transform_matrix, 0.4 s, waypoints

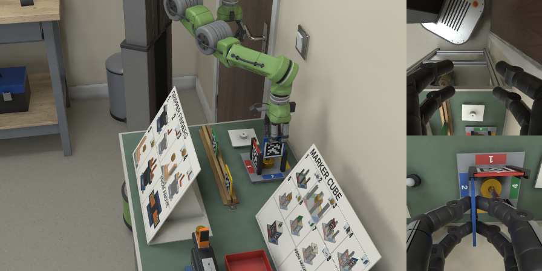R 506 -464 951, 0 2 -100, -50 87 2, 0, tips 19 -8 146, 18 6 146, -18 6 147, -18 -7 146. L 227 -37 1041, 0 0 -100, 88 47 0, 49, tips 18 33 146, 18 -33 146, -18 -33 146, -18 33 146. Base. Camera 697 -1882 2025, -23 76 -60, 95 30 2
right matrix: -0.869 -0.495 -0.003 0.506 -0.495 0.869 0.020 -0.464 -0.008 0.019 -1.000 0.951; gripper: 0.000; thumb: 0.019 -0.008 0.146; index: 0.018 0.006 0.146; middle: -0.018 0.006 0.147; ring: -0.018 -0.007 0.146
left matrix: -0.470 0.883 -0.001 0.227 0.883 0.470 0.000 -0.037 0.000 -0.001 -1.000 1.041; gripper: 0.049; thumb: 0.018 0.033 0.146; index: 0.018 -0.033 0.146; middle: -0.018 -0.033 0.146; ring: -0.018 0.033 0.146
base: 0.000 0.000 0.000

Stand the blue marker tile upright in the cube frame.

right matrix: -0.868 -0.497 -0.002 0.506 -0.497 0.867 0.018 -0.464 -0.007 0.017 -1.000 0.948; thumb: 0.019 0.013 0.134; index: 0.018 -0.023 0.128; middle: -0.018 -0.026 0.126; ring: -0.018 0.024 0.126
left matrix: -0.470 0.883 0.000 0.227 0.883 0.470 0.000 -0.037 0.000 -0.001 -1.000 1.041
